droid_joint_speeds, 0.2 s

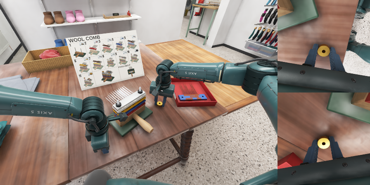R joints 83 44 -98 83 -93 76 -107, 522 -257 15, 0 0 -100, 55 83 0, 29. L joints 97 17 -118 109 -91 64 -3, 369 37 15, 0 0 -100, -100 6 0, 30. Torso joints 330. Base. Camera 110 -23 489, 73 -21 -65, -28 -96 0

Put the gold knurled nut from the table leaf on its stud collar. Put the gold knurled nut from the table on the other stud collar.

[0.00, 0.00, 0.00, 0.00, 0.00, 0.00, 0.00, 0.99, 0.00, 0.00, 0.00, -0.01, 0.00, 0.00, 0.00, 0.99, 0.000, 0.000, 0.000, 0.00]
